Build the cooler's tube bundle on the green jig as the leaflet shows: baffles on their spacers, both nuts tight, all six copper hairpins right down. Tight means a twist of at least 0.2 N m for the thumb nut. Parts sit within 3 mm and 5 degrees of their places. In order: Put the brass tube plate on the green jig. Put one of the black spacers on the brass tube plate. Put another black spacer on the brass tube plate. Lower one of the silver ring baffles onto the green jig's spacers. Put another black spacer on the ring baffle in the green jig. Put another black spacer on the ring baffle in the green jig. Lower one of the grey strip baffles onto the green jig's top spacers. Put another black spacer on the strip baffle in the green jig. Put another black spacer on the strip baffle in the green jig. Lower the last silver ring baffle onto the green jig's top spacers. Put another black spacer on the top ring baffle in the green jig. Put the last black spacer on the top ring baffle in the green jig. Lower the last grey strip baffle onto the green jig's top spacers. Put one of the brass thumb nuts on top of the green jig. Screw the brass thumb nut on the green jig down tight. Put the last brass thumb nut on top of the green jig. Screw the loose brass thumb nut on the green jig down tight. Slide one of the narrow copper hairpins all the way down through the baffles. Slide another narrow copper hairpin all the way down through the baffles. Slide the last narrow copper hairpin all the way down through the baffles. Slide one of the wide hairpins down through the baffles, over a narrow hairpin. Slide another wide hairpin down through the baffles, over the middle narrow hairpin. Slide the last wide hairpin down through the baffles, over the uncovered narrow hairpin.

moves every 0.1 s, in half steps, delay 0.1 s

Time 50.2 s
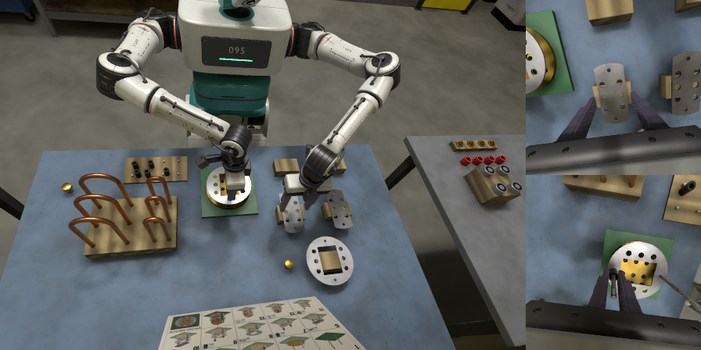C557 R501700355500600500486500599018e433618382 L553704350499600499599501514072e595610408

R500516500500500500509
hold
hold
hold
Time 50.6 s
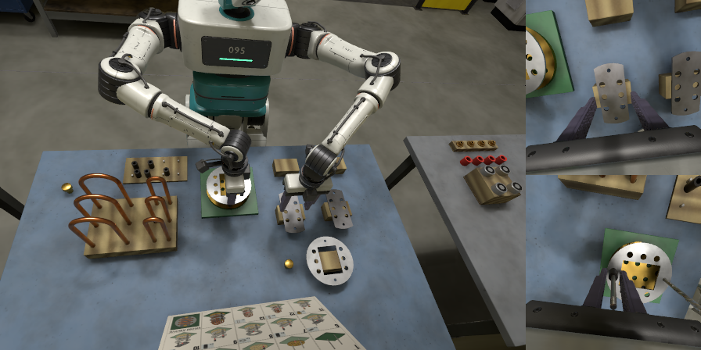C557 R501702355500600500486500599027e433619382 L553704350499600499599501514072e595611408

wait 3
R478490498
R452482498
R419478506e423478512
R394480518e398476523
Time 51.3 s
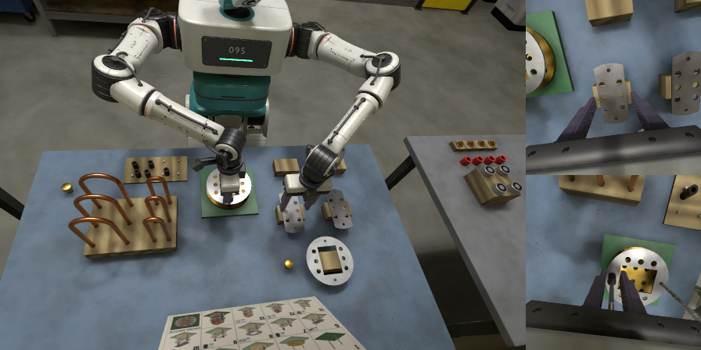C557 R494700355500600500486500599027e423617383 L553704350499600499599501514072e595610408

R383484534e385482534
R382492548e384490544
R387500560e388496552
R391506568e393504560
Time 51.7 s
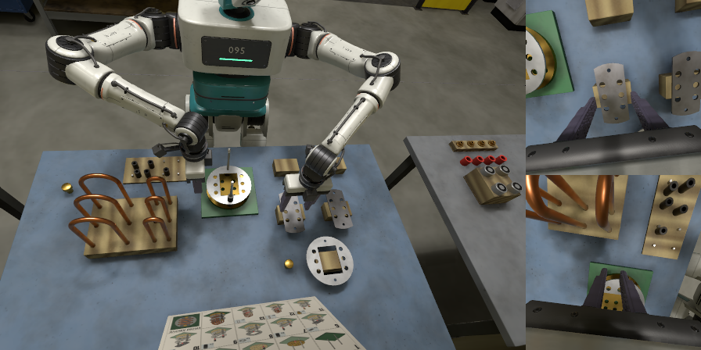C557 R469697363501600499486501599027e398614392 L553704350499600499599501514072e595611408

R396518575e401514565
R408528575e413522566
R433536559e440524550
R459540539e466522530
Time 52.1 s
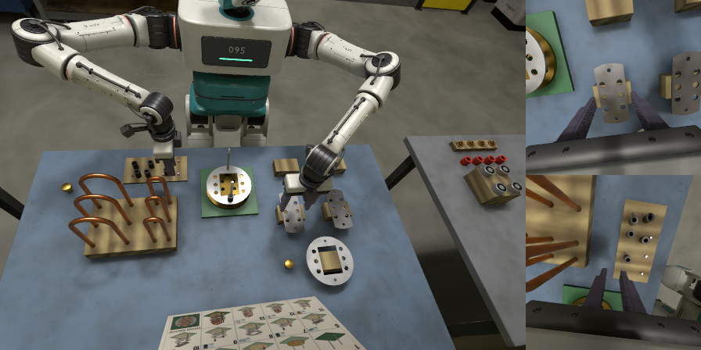C557 R449701379501600499486501599027e379618406 L553703350499600499599501514072e595611408

R483528519
hold
hold
hold
